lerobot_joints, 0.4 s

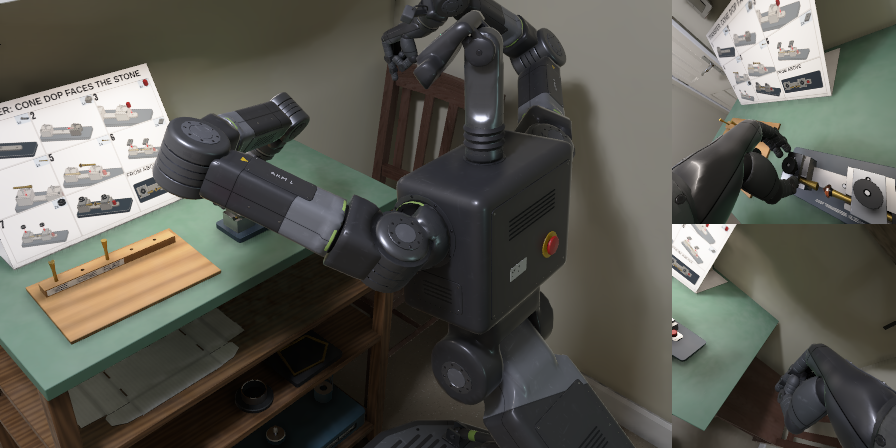R joints 123 57 -66 117 -91 105 -122, 431 -235 254, 0 -1 -100, 100 0 0, 0, tips 22 44 80, 18 48 125, 6 44 75, -10 40 66, -22 38 59. L joints 127 34 -110 114 77 -94 118, 502 168 74, 0 -1 -100, -74 -67 0, 36, tips 15 -22 124, 24 -72 126, 6 -72 126, -10 -40 66, -22 -39 59. Torso joints 181. Camera -457 898 810, 57 -61 -55, -72 -69 2
{"right_j1.pos": 122.8, "right_j2.pos": 56.5, "right_j3.pos": -65.7, "right_j4.pos": 116.6, "right_j5.pos": -91.4, "right_j6.pos": 104.9, "right_j7.pos": -122.0, "right_grip.pos": 0, "right_thumb_x.pos": 21.6, "right_thumb_y.pos": 44.0, "right_thumb_z.pos": 80.3, "right_index_x.pos": 17.7, "right_index_y.pos": 47.8, "right_index_z.pos": 124.6, "right_middle_x.pos": 6.2, "right_middle_y.pos": 43.8, "right_middle_z.pos": 74.6, "right_ring_x.pos": -10.2, "right_ring_y.pos": 39.9, "right_ring_z.pos": 66.0, "right_little_x.pos": -22.4, "right_little_y.pos": 38.3, "right_little_z.pos": 59.3, "left_j1.pos": 127.5, "left_j2.pos": 34.0, "left_j3.pos": -110.3, "left_j4.pos": 113.8, "left_j5.pos": 76.8, "left_j6.pos": -94.4, "left_j7.pos": 117.9, "left_grip.pos": 37, "left_thumb_x.pos": 14.6, "left_thumb_y.pos": -21.6, "left_thumb_z.pos": 124.3, "left_index_x.pos": 23.9, "left_index_y.pos": -72.2, "left_index_z.pos": 125.7, "left_middle_x.pos": 5.8, "left_middle_y.pos": -72.4, "left_middle_z.pos": 125.6, "left_ring_x.pos": -9.9, "left_ring_y.pos": -40.3, "left_ring_z.pos": 65.9, "left_little_x.pos": -21.6, "left_little_y.pos": -39.0, "left_little_z.pos": 59.3, "t1.pos": 180.5}

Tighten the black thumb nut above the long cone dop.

{"right_j1.pos": 122.8, "right_j2.pos": 56.6, "right_j3.pos": -65.7, "right_j4.pos": 116.6, "right_j5.pos": -91.4, "right_j6.pos": 104.9, "right_j7.pos": -122.0, "right_grip.pos": 0, "right_thumb_x.pos": 21.4, "right_thumb_y.pos": 44.1, "right_thumb_z.pos": 80.7, "right_index_x.pos": 17.2, "right_index_y.pos": 48.4, "right_index_z.pos": 124.4, "right_middle_x.pos": 6.4, "right_middle_y.pos": 43.3, "right_middle_z.pos": 75.0, "right_ring_x.pos": -10.2, "right_ring_y.pos": 39.9, "right_ring_z.pos": 66.7, "right_little_x.pos": -22.4, "right_little_y.pos": 38.4, "right_little_z.pos": 59.2, "left_j1.pos": 130.6, "left_j2.pos": 17.3, "left_j3.pos": -121.6, "left_j4.pos": 90.2, "left_j5.pos": 106.8, "left_j6.pos": -105.5, "left_j7.pos": 156.2, "left_grip.pos": 37, "left_thumb_x.pos": 14.0, "left_thumb_y.pos": -21.5, "left_thumb_z.pos": 124.3, "left_index_x.pos": 23.9, "left_index_y.pos": -72.7, "left_index_z.pos": 125.7, "left_middle_x.pos": 5.8, "left_middle_y.pos": -72.8, "left_middle_z.pos": 125.6, "left_ring_x.pos": -9.9, "left_ring_y.pos": -40.4, "left_ring_z.pos": 65.7, "left_little_x.pos": -21.4, "left_little_y.pos": -39.1, "left_little_z.pos": 59.4, "t1.pos": 180.5}
